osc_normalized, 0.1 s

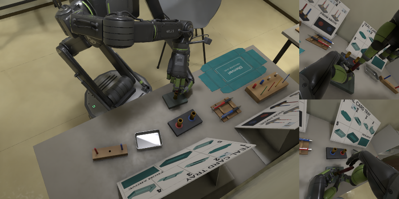R 482 -81 879, 0 0 -100, 50 -86 0, 32, tips 15 23 124, 24 70 125, 6 71 126, -10 40 66, -21 39 60. L 483 -74 807, 1 -95 -31, -100 0 0, 4, tips 15 -33 124, 16 -60 125, 7 -44 74, -10 -40 66, -21 -39 59. Base. Camera 714 -633 1640, -31 45 -84, 80 60 3

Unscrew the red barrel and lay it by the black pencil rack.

[0.000, 0.000, 0.000, 0.000, 0.000, 0.000, 0.34, 0.000, 0.000, 0.000, 0.000, 0.000, 0.000, 0.000, 0.000, 0.000, 0.000, 0.000, 0.000, 0.000, 0.000, 0.000, 0.000, 0.000, 0.000, 0.000, 0.000, 0.000, 1.00, 0.000, -0.007, 0.000, 0.001, 0.006, 0.000, 0.000, 0.000, 0.000, 0.000, 0.000, 0.000, 0.000, 0.000, 0.000, 0.000, 0.000, 0.000]
